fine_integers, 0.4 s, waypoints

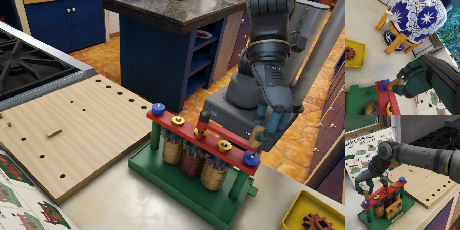R 492 199 219, 0 0 -100, 69 72 0, 16, tips 13 24 105, 17 52 105, 3 52 105. Base. Camera 846 267 471, -63 -48 -61, -67 74 11
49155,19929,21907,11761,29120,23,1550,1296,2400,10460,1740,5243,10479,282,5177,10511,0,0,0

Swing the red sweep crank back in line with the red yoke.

49141,19909,21830,11763,29130,14,2361,1305,1943,10467,1751,5696,10525,293,5544,10532,-19,-7,-1
